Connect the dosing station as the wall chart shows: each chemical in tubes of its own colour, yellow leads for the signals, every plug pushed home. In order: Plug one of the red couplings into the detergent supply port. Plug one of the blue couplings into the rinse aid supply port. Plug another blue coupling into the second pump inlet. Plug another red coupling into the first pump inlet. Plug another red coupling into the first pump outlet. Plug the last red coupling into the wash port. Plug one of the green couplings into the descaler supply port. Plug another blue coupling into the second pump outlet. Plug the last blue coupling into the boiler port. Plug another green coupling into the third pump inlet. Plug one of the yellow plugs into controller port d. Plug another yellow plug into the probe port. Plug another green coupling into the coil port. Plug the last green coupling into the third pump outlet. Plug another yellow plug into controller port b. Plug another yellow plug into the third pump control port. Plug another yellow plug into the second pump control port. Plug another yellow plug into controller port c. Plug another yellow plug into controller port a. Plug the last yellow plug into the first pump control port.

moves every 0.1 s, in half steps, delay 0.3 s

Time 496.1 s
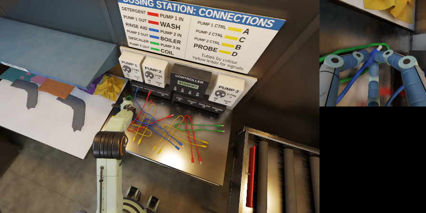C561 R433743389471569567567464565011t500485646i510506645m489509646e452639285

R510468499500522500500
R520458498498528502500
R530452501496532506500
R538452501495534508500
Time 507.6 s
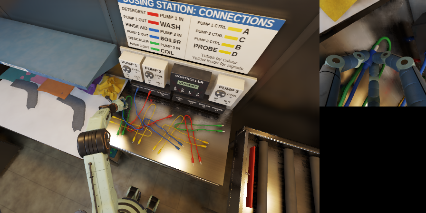C561 R427747395520570568593465509008t500485647i506504644m489509646e433647289

R502506500510486499500t500499500i501501500m499501500
R500506500510484499500t500497500i502501501m497501500
R500508500508484499500
R500508500510484499500m498500500
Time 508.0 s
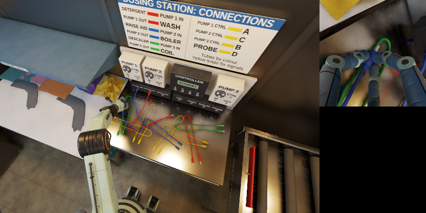C561 R428748395517567572592463512009t500485647i507504644m489510647e434646289

R502506500510484499500t500500499
R500506500508486499500
R500506502506490499500i499500499
R500504502502496500500
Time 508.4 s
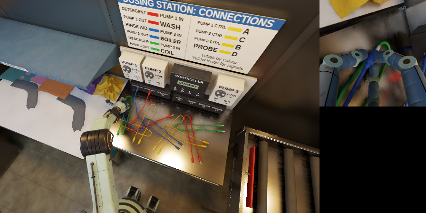C561 R427749395509561578590461520015t500482647i510506645m487511647e436646289

Rt500500501
Ri497499498
R500502500i496498498
Ri496498498
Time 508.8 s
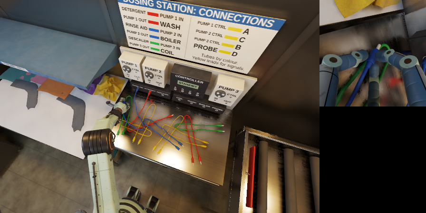C561 R427749395505559581588460524015t500483646i512506645m487511647e438646289

Ri496498498
Rt500498501i496498498
hold
Ri495498498
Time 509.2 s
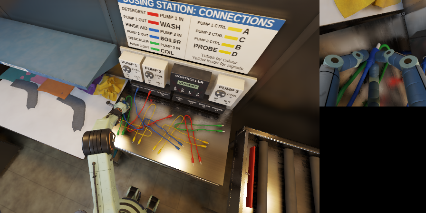C561 R427749395504559581588460524014t500484647i511506645m487511647e438646289

hold
Rt500498500
hold
Rt500495500i498499498m498501500
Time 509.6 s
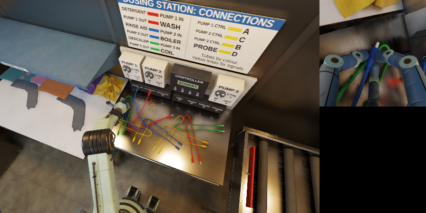C561 R427749395504559581588460524014t500484647i510506644m487511647e438646289

R500502502500498500500t500494501
R500502502500494500500i498500498
R500504504500494498500t500495501i499500499
R499504506500492498500
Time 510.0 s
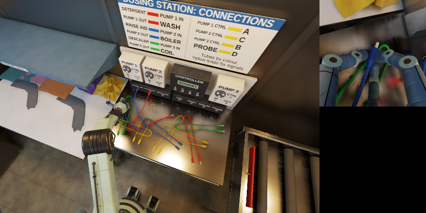C561 R427749395504559581588460524015t500482646i510506644m486511647e438646289

R499504508502490500500i501501501
R501502508502490500500t500495502i502501501
R501502506500490500500
R500502504500492500500i502501501
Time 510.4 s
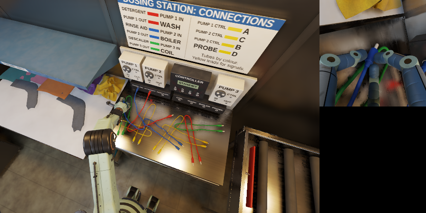C561 R427749396500558581587459529016t500481646i509505643m485512647e439646289

hold
R500504502t500496503
hold
hold
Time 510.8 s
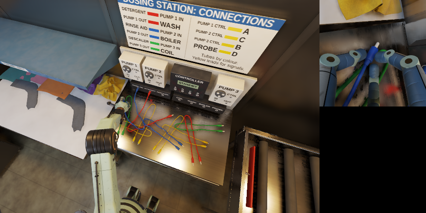C561 R427749397495558582585459534019t500480646i511507644m485512647e441647290

hold
R500500504500502496500t500493501i505502501m498500500
R500494504499502494500i506503502m497500500
R500492504495502492500i506503502m497499500
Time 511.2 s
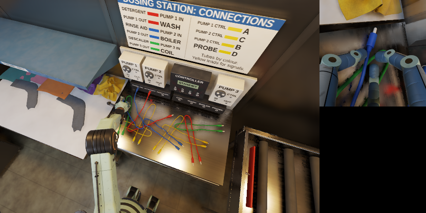C561 R427748397495558582585459534018t500480647i511507644m485512647e441647290

R498494502493502489500
R498492504489500489500t500499500
R497490506487494489500t500503499
R495490508484484495500t500504499i501501500
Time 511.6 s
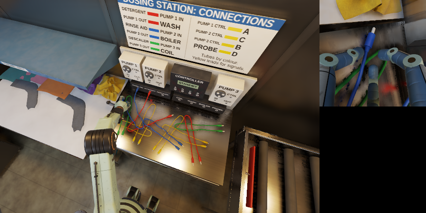C561 R427747397498560580583456534028t500475648i517510646m482511647e440646289

R495490512484476499500
R492490517486470503500
R492494519488468505500
R490500519492468505500
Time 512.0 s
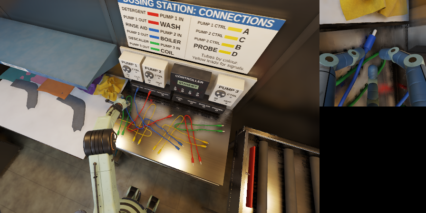C561 R426746398496568573577456545027t500477647i518510646m482511647e440645289

R490500521495472508500t500501500
R493500515499480508500
R495500512503486506500
R495500508505490506500
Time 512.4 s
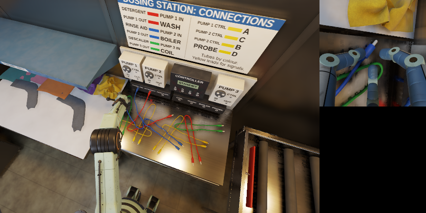C561 R424745402478573565566462565027t500478647i518511646m482511647e444648291

R497502506503494506500
hold
R502500502502500500500
R500498500
